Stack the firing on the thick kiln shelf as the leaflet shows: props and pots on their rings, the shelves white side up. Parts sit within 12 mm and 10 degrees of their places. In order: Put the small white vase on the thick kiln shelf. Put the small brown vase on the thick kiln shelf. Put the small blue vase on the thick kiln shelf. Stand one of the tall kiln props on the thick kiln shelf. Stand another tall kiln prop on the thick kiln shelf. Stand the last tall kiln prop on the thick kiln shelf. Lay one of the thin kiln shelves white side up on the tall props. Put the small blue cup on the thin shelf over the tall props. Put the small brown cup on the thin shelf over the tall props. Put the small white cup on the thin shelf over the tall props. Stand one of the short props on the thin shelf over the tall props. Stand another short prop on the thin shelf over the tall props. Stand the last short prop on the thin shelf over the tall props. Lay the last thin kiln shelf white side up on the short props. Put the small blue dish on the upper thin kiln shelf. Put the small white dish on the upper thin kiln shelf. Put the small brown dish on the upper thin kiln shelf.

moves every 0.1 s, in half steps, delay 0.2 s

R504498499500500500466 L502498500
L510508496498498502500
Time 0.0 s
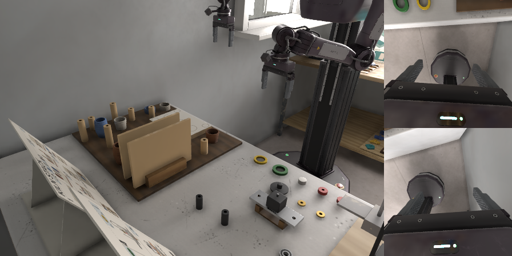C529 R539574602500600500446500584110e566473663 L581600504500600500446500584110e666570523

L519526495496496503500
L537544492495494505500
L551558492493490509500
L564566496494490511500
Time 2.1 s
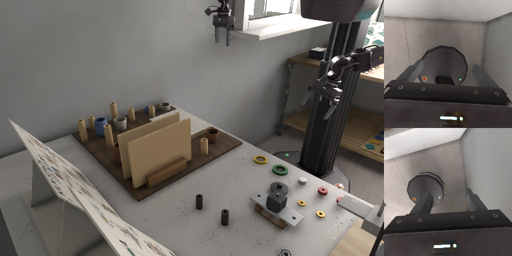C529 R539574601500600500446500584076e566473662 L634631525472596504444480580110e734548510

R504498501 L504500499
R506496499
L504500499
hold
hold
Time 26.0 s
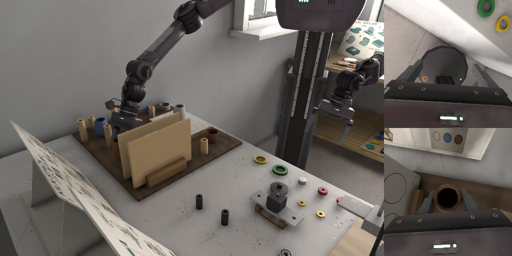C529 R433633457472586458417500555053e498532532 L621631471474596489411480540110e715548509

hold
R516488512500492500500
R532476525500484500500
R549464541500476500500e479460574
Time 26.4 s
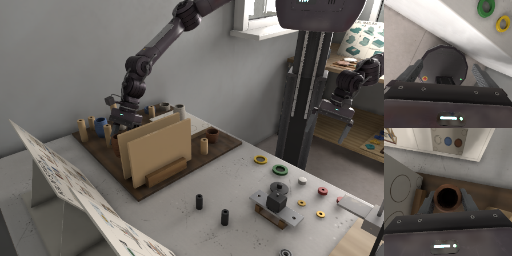C529 R433630457472586458417500555053e497531534 L621631470474596489411480540110e715548509

R565458553500468500500
R572456558500464500500
R576454557498462498500
R576454559500462498500
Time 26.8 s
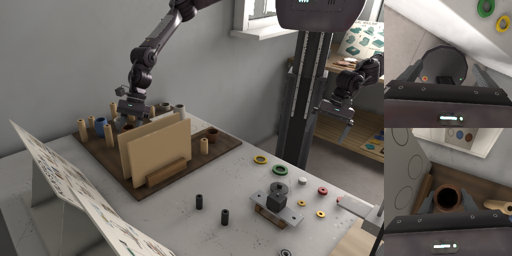C529 R443624465479587454408499540053e493523550 L621631471474596489411480540110e715548509

R576456559500462500500
R578458559500462500500
R576458561500462498500
R576468559500462498500
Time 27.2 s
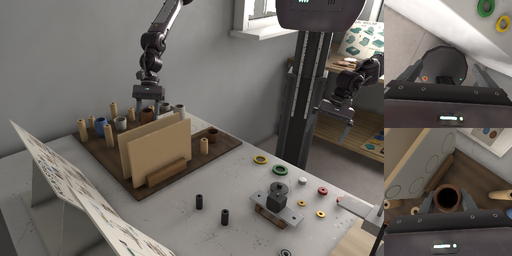C529 R460614477493586450401499512053e493509566 L621631471474596489411480540110e715548509

R576482557500464500500
R572510558500464500500
R568536558500464500500
R570550558500466500500
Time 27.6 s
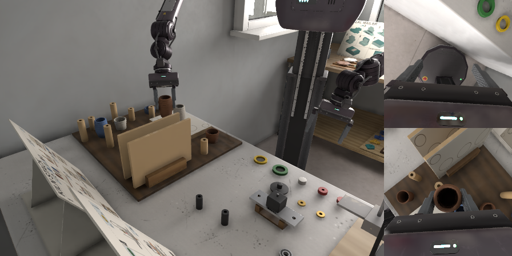C529 R476608490508587451401500484053e496496575 L621631471474596489411480540110e715548509

R572554558500466500500
R561556551500470500500
R547556541500478500500
R530554526500486500500
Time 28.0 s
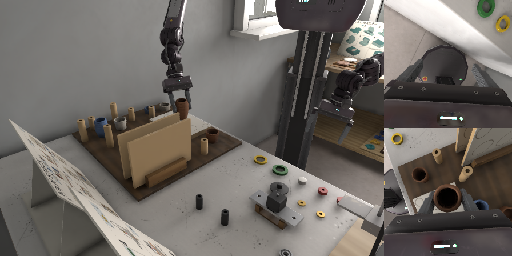C529 R492618503521587455409500458053e496496576 L621631471474596489411480540110e715548509

R516548514500492500500
R507534507
R505520503
R502508502
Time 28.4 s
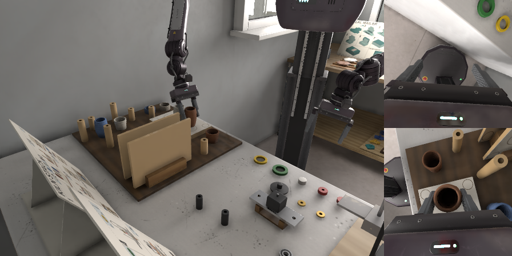C529 R499631509527586457415500447053e495503573 L621631471474596489411480540110e715548509

R502502502500500500514
R502502502500500500511
hold
hold
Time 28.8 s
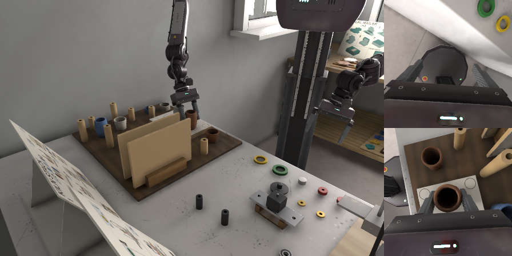C529 R499633509527586457415500447053e495505572 L621631471473596489411480540110e715548509

hold
R502500500
hold
hold
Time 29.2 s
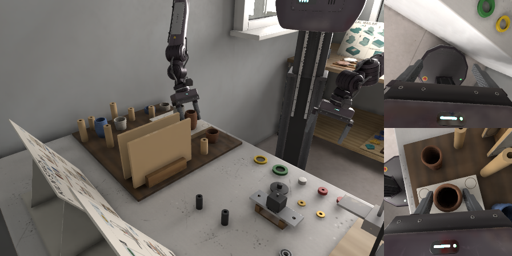C529 R499634509527586457415500447064e495506572 L621631471474596489411480540110e715548509

hold
R502478500500500500512
R502456500
R498430500
R494414501500502500500
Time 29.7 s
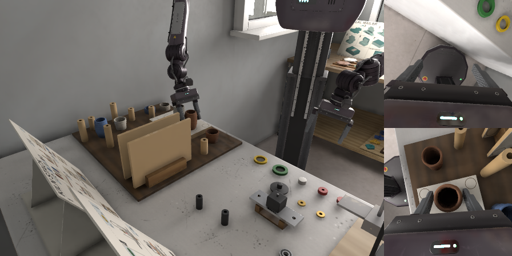C529 R499632509527586457415500447064e495504573 L621631471474596489411480540110e715548509

R486420500498508500500
R473440498496516499500
R448464492493530497500
R423484490493542495500
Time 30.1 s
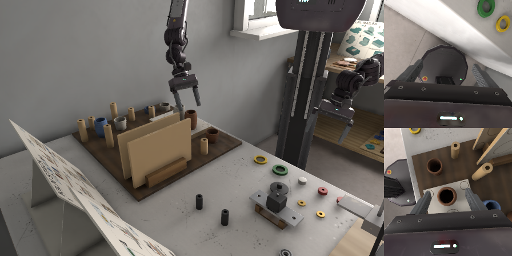C529 R497616509525586456414500449076e497491577 L621631471474596489411480540110e715548509

R403496491491550495500
R391502489488554498500
R389508491488558500500
R390510493488558502500
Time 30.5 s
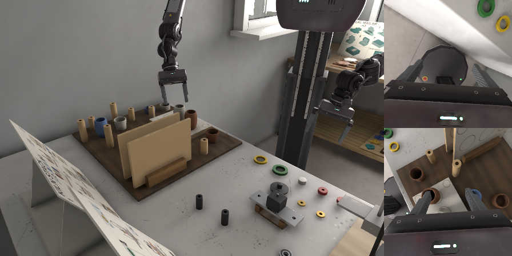C529 R481611507513583446403500477076e498488578 L621631471474596489411480540110e715548509

R392510495488558504500
R394510494490558504500
R394508494490558504500
R392508495489558506500
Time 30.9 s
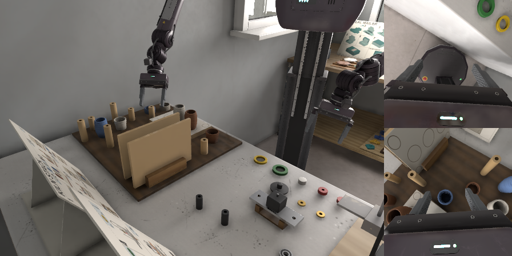C529 R455614506487578438402500521076e496495576 L621631471474596489411480540110e715548509

R392510497491556507500
R392512499493556509500
R391512499493558509500e491556457
R395512500493556509500
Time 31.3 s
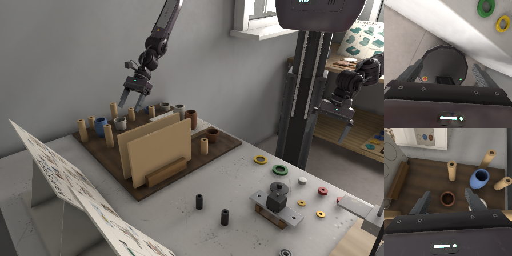C529 R431616505459572445420501560076e495504572 L621631471474596489411480540110e715548509

R411508498496548511500
R432508503497540509500
R452504503499530506500
R470500505501518504500
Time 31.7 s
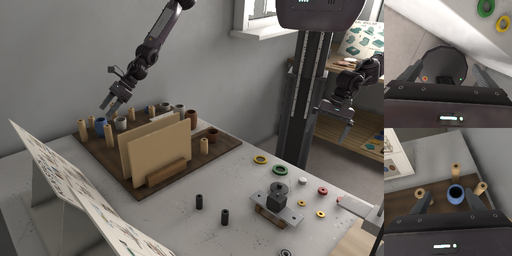C529 R408619505435566463451500587076e493516562 L621631471474596489411480540110e715548509

R488498504500508502500
hold
hold
hold
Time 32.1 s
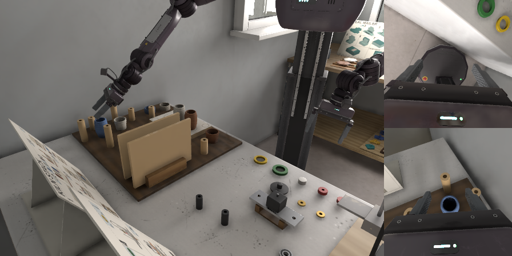C529 R400620506428564473465500594076e494521557 L621631471474596489411480540110e715548509

R504514501
R504530501
R504546501
R503554504
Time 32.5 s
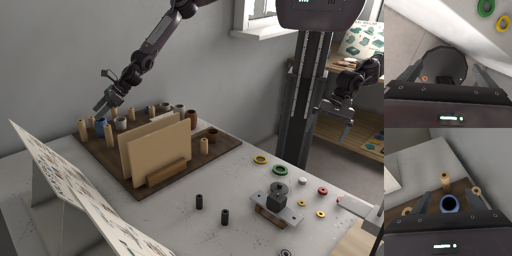C529 R400623506428564473465500594076e494523556 L621631471474596489411480540110e715548509

R502554502
R502542502
R504526499
R504516501
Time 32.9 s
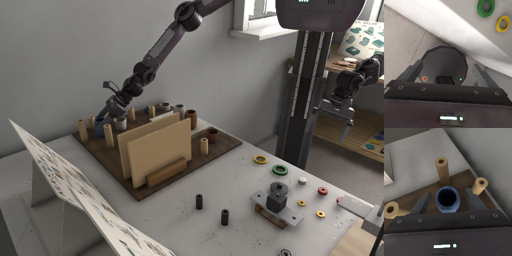C529 R400635506428564473465500594076e498534548 L621631471474596489411480540110e715548509

hold
hold
hold
R502498500500502500470
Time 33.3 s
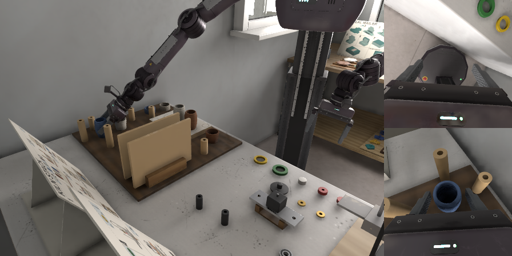C529 R400638506428564473465500594076e501540543 L621631471474596489411480540110e715548509

hold
hold
hold
hold
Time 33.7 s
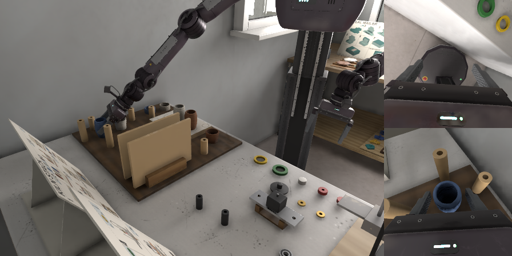C529 R400638506428564474466500594076e502540542 L621631471474596489411480540110e715548509

hold
hold
hold
R502492502500500500492
R502478502
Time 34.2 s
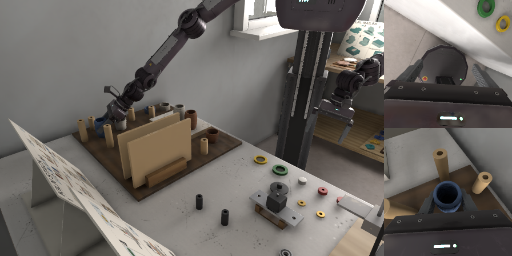C529 R400638506428564474466500594051e501540542 L621631471474596489411480540110e715548509

R502462502
R505456503e475452536
R504460501e480460525
R504476499
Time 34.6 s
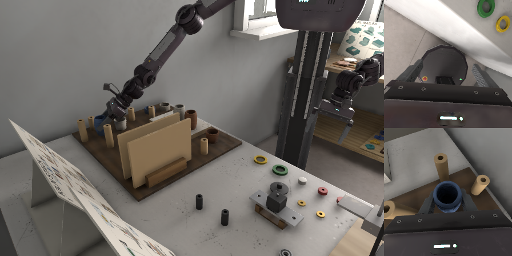C529 R400634506428564474466500594051e499535547 L621631470474596489411480540110e715548509

hold
hold
R500496502
R505494503500498502500
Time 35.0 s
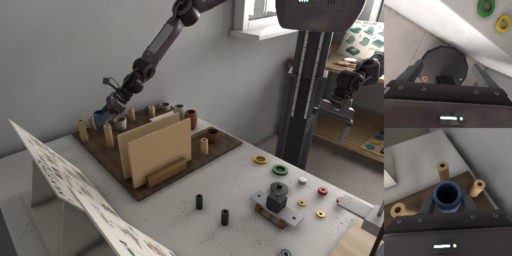C529 R401630506428564474466500594051e496529551 L621631471474596489411480540110e715548509

R515484506500492502500
R528472512500486500500
R545460517498478500500
R558454523498470500500
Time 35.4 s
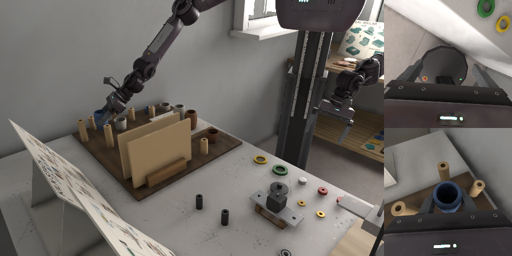C529 R402628506428564472463499593051e495527553 L621631470474596489411480540110e715548509

R569464528500466500500
R573476527500464500500
R573484527500462500500
R574484531500462500500
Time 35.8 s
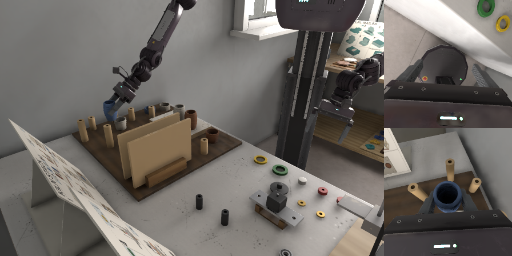C529 R413620511436564458445500583051e494514567 L621631471474596489411480540110e715548509

R576486531498462500500
R576486531498462500500
R578488532500462500500
R578488530500462500500
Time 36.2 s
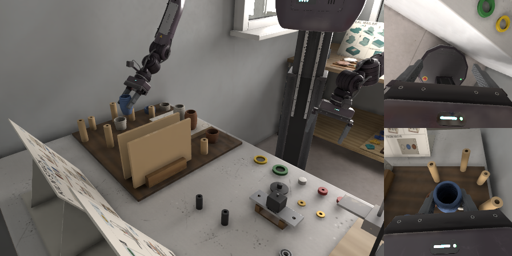C529 R429617517450564442424500565051e495505573 L621631471474596489411480540110e715548509

R580488530498462500500
R580490530500464500500
R578492532500464500500
R574492533498462500500
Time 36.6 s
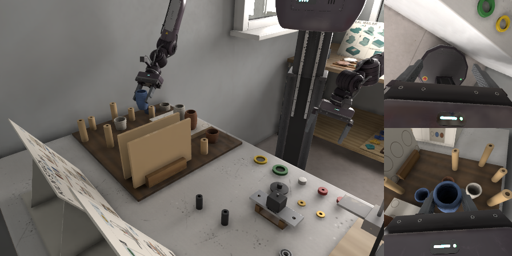C529 R446615524469564430409500540051e496500576 L621631471474596489411480540110e715548509

R570492532500466500500
R565496528500470500500
R557508526500474500500
R546524519500478500500
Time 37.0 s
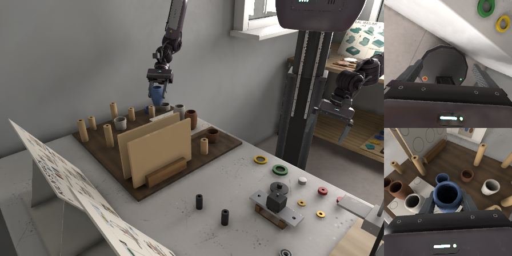C529 R462613531489564424401499514051e496497577 L621631471474596489411480540110e715548509

R532546513500486500500
R520562509500492500500
R509560505
R502550502
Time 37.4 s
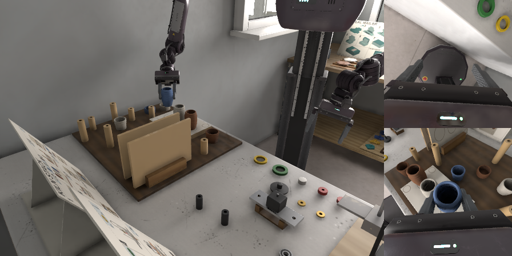C529 R473619535501564423400499498051e496503576 L621631471474596489411480540110e715548509

R502534500500500500500
R502520500
R502510500
R502504502500500500514
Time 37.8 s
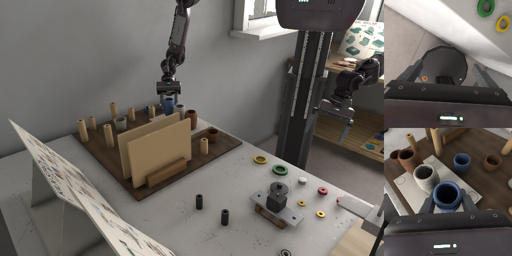C529 R473631536503564423400500496051e498516575 L621631471474596489411480540110e715548509

R502500502500500500513
hold
hold
hold
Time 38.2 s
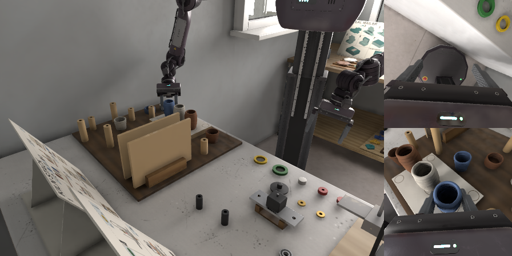C529 R473633536503564423400500496051e499519574 L621631471474596489411480540110e715548509

hold
hold
hold
R502478502
R502456502500500500489
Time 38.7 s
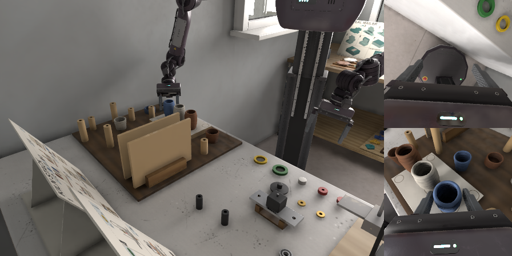C529 R473633536503564423400500496064e499519574 L621631471474596489411480540110e715548509

R502432500
R501416496
R503420483504496501500
R509436464506492501500
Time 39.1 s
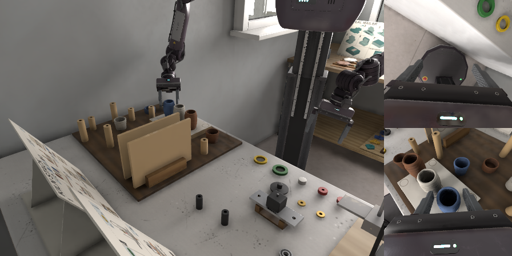C529 R473624536503564423400500496064e497508576 L621631471474596489411480540110e715548509

R515464441510486500500
R518490422514482502500e507464507
R520502410514480502500
R522506406516480501500
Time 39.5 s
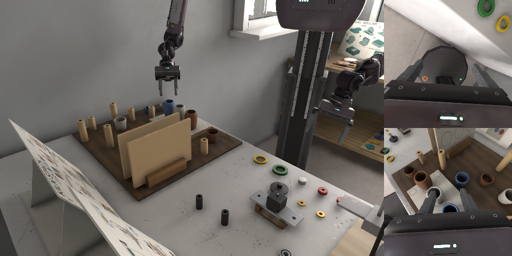C529 R475611528507568427400499490053e497490577 L621631471474596489411480540110e715548509

R522510407519480503500
R522510407517478505500
R524512409517478505500
R523514413517480505500
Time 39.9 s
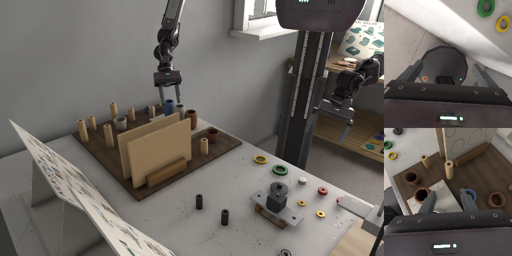C529 R479612507516576437403500475053e497491577 L621631471474596489411480540110e715548509

R517514425515484506500
R512510437513486506500
R510506458509490505500
R506502475505494503500
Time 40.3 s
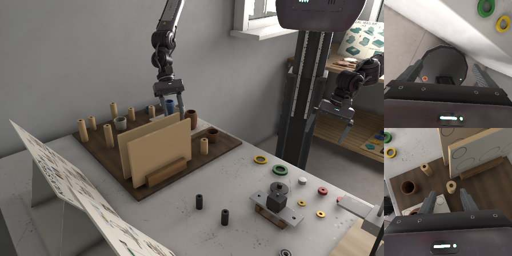C529 R483616487521584450408500460053e494504571 L621631470474596489411480540110e715548509

R505500491
R504500499502500500500
hold
R502498500
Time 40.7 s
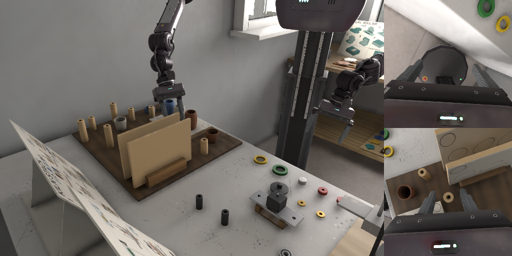C529 R483617480522586454411499455053e493510567 L621631470474596489411480540110e715548509

R502500500
R502510502
R503524504
R502540502
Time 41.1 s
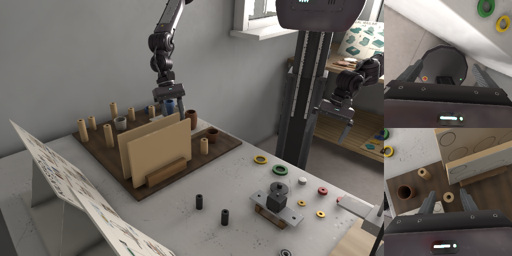C529 R484617480522587455410500456053e493510567 L621631471474596489411480540110e715548509

R502552500
R502550500
R502540502
R502526502
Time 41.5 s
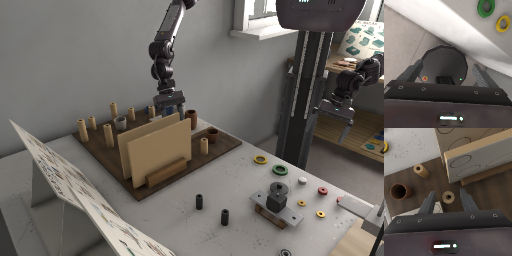C529 R484626480523586455410500455053e494516564 L621631471474596489411480540110e715548509

R502516502
hold
hold
R502498500500500500469
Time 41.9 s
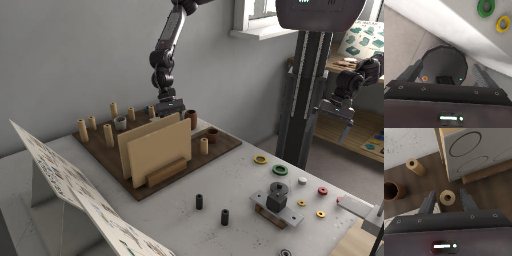C529 R483633480522586455410500456053e495521561 L621631471474596489411480540110e715548509

hold
hold
hold
R502498502
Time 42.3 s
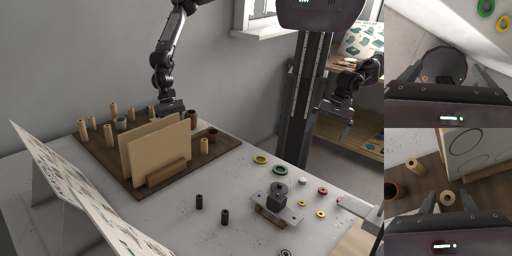C529 R484633480523586455410500455053e495521561 L621631471474596489411480540110e715548509

hold
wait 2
R502496502500500500493
R502480502
R504462499
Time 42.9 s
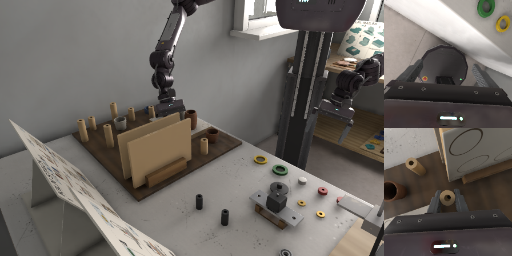C529 R484633480522586455410500455027e495521561 L621631471474596489411480540110e715548509

R504458499
R502462500
R502476500500500500504
hold
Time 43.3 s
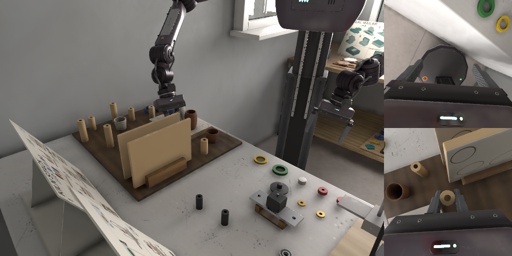C529 R484627480522586455410500456027e494517564 L621631471474596489411480540110e715548509

hold
hold
hold
hold
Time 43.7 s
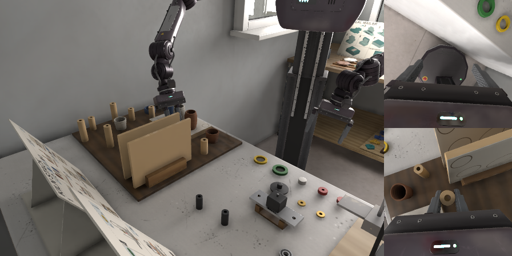C529 R484624480523586455410500456027e494515564 L621631471474596489411480540110e715548509

R510482511500494500500
R522464523500486500500
R534448535498478500500
R544436546500472500500
R551426553500468500500
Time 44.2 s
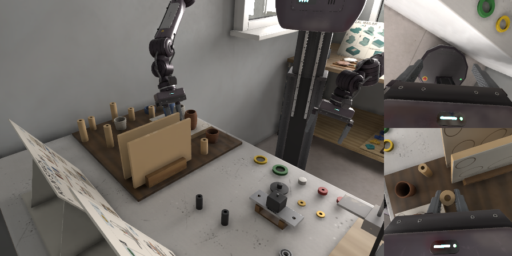C529 R486621483525587456413500451027e494512566 L621631470474596489411480540110e715548509

R553424552500466500500
R550436551500466500500
R546450547500466498500
R546470549500466498500
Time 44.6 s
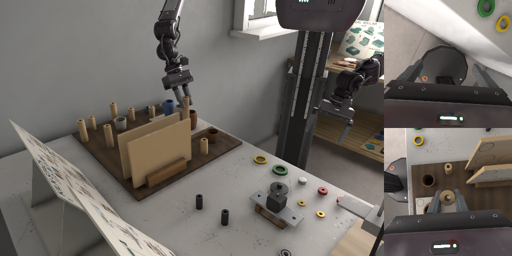C529 R496606493533587463427499432027e495497574 L621631471474596489411480540110e715548509

R544486550500468500500
R542494548500472500500
R537498541500474500500
R532512534500478500500
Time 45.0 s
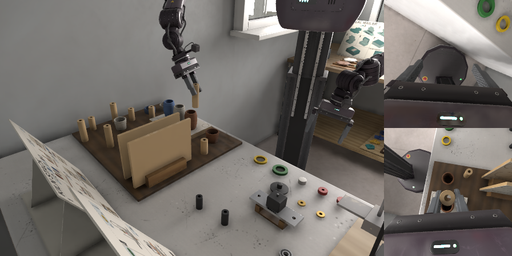C529 R506599504542587473446499416027e497488577 L621631471474596489411480540110e715548509

R523532529500484500500
R520560525502486500500
R520580521502488500500
R516580514500492500500
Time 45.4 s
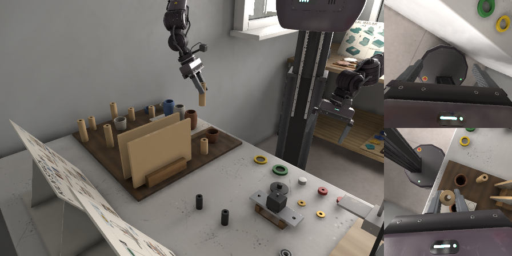C529 R513602512546586480461499408027e497487577 L621631471474596489411480540110e715548509

R510574511498494502500
R507560509500494502500
R505546507
R505530505
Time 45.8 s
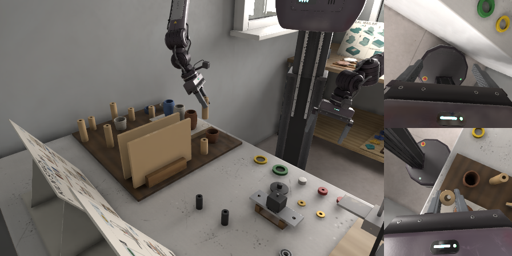C529 R516620515548586484468500405027e495501573 L621631471474596489411480540110e715548509

R502518502
hold
R502504502500500500514
R502504502500500500512
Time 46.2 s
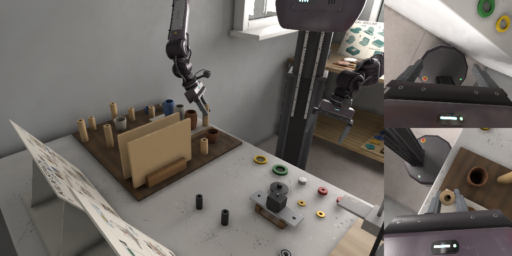C529 R516628516548586485469500405027e495507572 L621631471474596489411480540110e715548509

hold
hold
R502502500
hold
